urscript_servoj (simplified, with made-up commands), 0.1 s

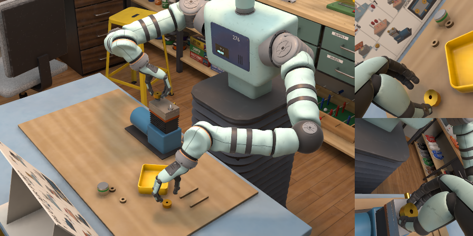R joints 74 36 -43 99 147 -116 -17, 400 -31 1007, -1 0 -100, -68 73 0, 21, tips 14 23 104, 17 57 105, 3 57 105. L joints 50 58 -44 99 67 -72 59, 573 244 860, 0 0 -100, -98 18 0, 38, tips 12 -14 105, 17 -65 106, 3 -65 105. Torso joints 229. Base. Camera 1161 1010 1767, -53 -65 -55, -78 63 1
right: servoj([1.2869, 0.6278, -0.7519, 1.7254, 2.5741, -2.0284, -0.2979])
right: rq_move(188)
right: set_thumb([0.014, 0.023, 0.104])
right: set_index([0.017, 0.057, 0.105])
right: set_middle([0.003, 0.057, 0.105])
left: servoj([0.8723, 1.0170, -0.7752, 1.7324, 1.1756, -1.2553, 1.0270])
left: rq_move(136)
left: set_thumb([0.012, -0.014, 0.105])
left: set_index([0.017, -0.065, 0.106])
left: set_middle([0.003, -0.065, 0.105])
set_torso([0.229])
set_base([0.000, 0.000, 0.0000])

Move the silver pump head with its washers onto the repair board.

right: servoj([1.3464, 0.5962, -0.7993, 1.6488, 2.7110, -2.1437, -0.4066])
right: rq_move(236)
right: set_thumb([0.013, 0.036, 0.100])
right: set_index([0.017, 0.049, 0.104])
right: set_middle([0.004, 0.054, 0.104])
left: servoj([0.8716, 1.0198, -0.7738, 1.7370, 1.1764, -1.2560, 1.0290])
left: rq_move(135)
left: set_thumb([0.012, -0.015, 0.105])
